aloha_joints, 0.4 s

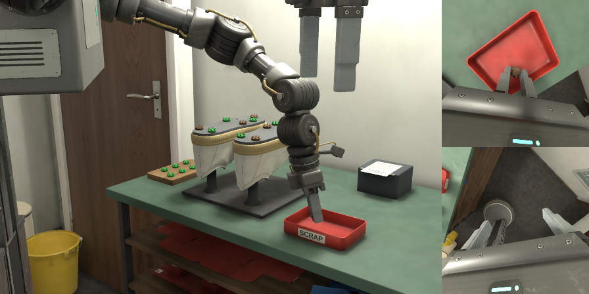R joints -26 141 16 119 -49 29 150, 437 -408 440, 0 0 -100, 0 -100 0, 110. L joints 72 4 -113 60 -50 -12 142, 600 69 50, 21 -8 -97, -9 -99 6, 21. Torso joints 910. Camera 245 -949 508, 12 96 -26, 99 -13 -2
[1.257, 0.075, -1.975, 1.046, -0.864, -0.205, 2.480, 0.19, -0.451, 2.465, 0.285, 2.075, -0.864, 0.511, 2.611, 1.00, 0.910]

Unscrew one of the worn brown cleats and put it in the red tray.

[1.242, 0.077, -1.979, 1.039, -0.848, -0.217, 2.470, 0.29, -0.452, 2.465, 0.286, 2.075, -0.863, 0.511, 2.611, 1.00, 0.910]
